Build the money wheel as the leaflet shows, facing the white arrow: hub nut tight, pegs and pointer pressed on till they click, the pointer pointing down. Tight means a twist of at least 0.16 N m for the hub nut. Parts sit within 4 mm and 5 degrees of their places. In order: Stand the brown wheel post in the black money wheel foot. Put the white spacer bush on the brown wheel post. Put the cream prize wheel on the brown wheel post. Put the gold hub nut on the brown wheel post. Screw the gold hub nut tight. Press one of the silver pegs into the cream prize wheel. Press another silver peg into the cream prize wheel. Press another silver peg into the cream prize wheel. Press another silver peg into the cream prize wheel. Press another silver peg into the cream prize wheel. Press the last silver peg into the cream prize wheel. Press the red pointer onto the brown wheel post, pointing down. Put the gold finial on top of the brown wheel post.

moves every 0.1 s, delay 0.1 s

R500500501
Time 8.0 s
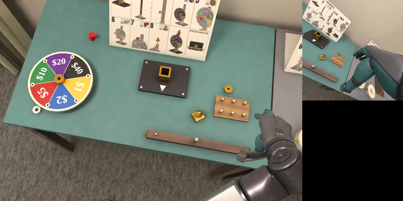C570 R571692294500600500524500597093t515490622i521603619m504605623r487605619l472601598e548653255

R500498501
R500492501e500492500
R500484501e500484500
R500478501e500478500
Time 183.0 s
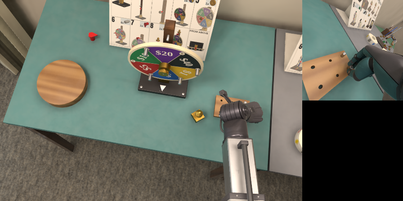C570 R590771330500600500594500533007t515535622i525556621m506558623r491531578l482532570e564716294

Rt500508498i499500500r500499496l501499497
Rt500506498i499499500l501499496
Ri499497500m500497499r500499496
Rt501506498m499496498r500499496l501500497
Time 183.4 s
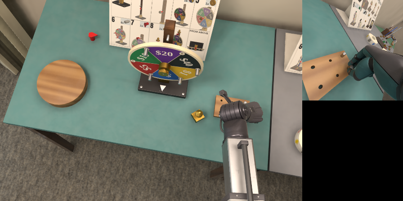C570 R590771330500600500594500533005t515537622i524557622m507557623r492530575l482531566e564716294

Ri499497499r500499496l501500497
Rt501507498r500499496l501500497
Rr500499496l501500497
R500499500i500496499r500500496
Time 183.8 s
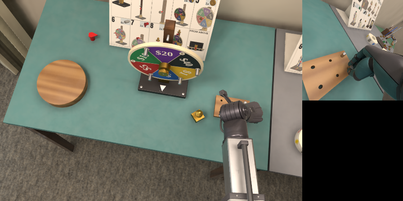C570 R590771330500600500594500533005t515537622i523557622m506557623r492529571l483531563e564716294

R501490501l501500498
R499479502501500499500m500496499r500500497
R492470503504500498500i499496499r500500497
R483465503508500497500t501507497r500500497l501500499
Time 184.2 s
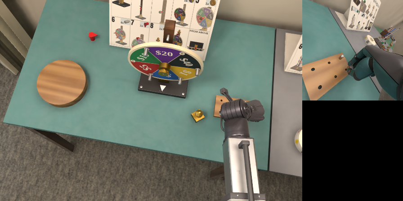C570 R588763331501600503594498533004t515537622i524556622m506557623r492529567l483531560e562710293

R470466505512499494500t501508497m500496498r500500497
R457471508515499492500t501509497r500500497l500500499
R451476509517499492500r499500497l500500499
R450482509517498493500m500496498
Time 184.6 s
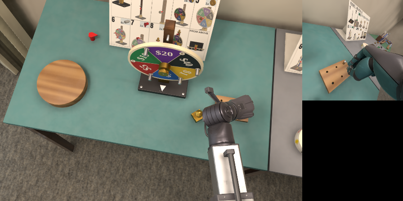C570 R574750334510597521593484533004t515537622i524556622m506556623r492529565l483531558e550704288

R450487508517498493500
R449491507517497493500
R448492507517497494500
R448492507517497494500
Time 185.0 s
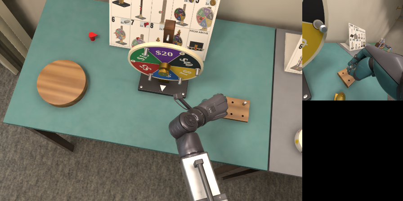C570 R549743338519586548589464528004t515537622i524556622m506556623r492529565l483531557e524708279

R448491507517497494500
R447491506518497494500
R449492505518497494500
R450492505517496494500
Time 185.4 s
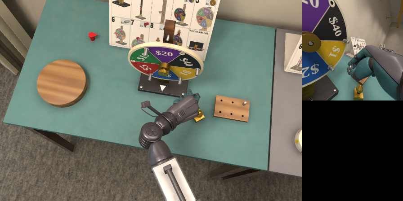C570 R529739340524570567584451521004t515537622i524556622m506556623r492529565l483531557e508714277

R451492506517496494500
R452490508518496494500
R455490509517496495500
R458490509517496495500
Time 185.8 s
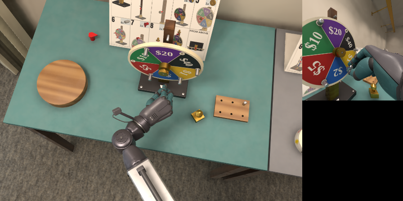C570 R507734343525547584578439511004t515538622i524556622m506556623r492529565l483531557e490722275

R462490512518496495500
R464490515518496495500
R470491519516495495500
R477492522515495495500
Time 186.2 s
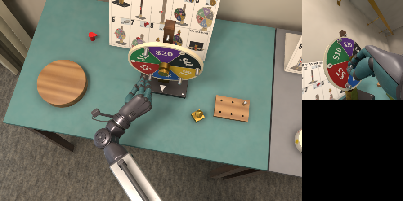C570 R489728349523522595573432498004t515538622i524556622m506556623r492529565l483531557e476731280

R484495520513496496500
R490498516510497497500
R496499509
hold
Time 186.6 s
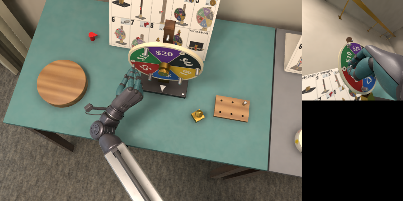C570 R482726357518504598570429490004t515538622i524556622m506556623r492529565l483531557e470738289

hold
Rt500508497i499496499r500500498l501500500
hold
hold
R500499502501500500500
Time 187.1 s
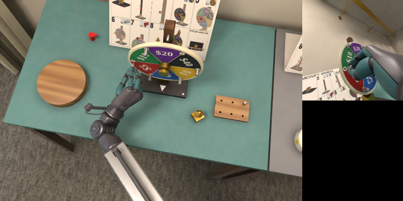C570 R482726357518504598570429490004t515537622i524556621m506557623r492529564l483531557e470738290

R499499503502500500500
R499499504
R500499503501500500500
hold
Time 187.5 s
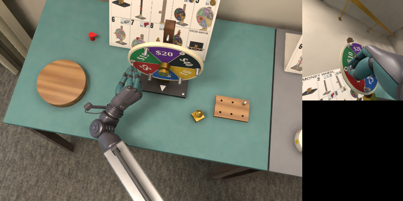C570 R481725358518502598570429489004t515537622i524556621m506557623r492529564l483531557e470739291

hold
hold
R500500501
hold
R501499502
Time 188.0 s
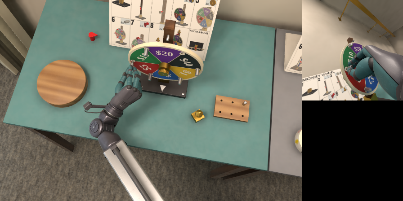C570 R481725358518501598570429488004t515537622i524556621m506557623r492529564l483531557e469739292

R501499503
R501499504
R501500505
R502500505
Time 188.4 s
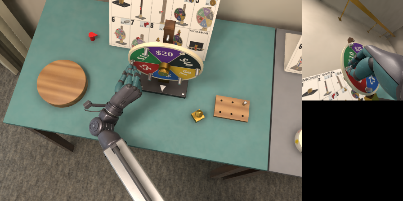C570 R481725359518501598570429488004t515537622i524556621m506557623r492529564l483531557e469739293

hold
hold
hold
R501500498
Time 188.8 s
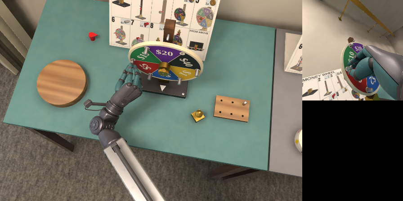C570 R481725360518501598570429488004t515537622i524556621m506556623r492529564l483531557e469739294

R500500495
R500500493
R500499493
hold
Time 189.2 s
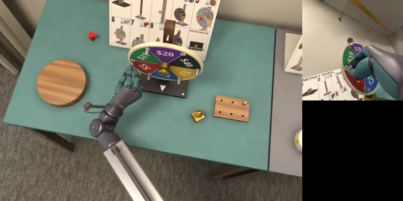C570 R481725357518501598570429488004t515537622i524556621m506557623r492529564l483531557e469739292

hold
hold
R501500500
hold
hold
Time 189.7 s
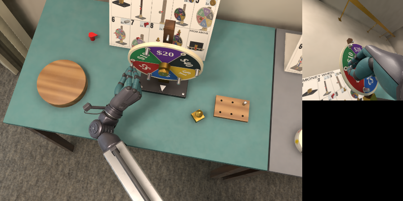C570 R481725357518501598570429488004t515537622i524556621m506557623r492529564l483531557e469739291

hold
R502499502499501500500
R502498503
R502498504
R501499506
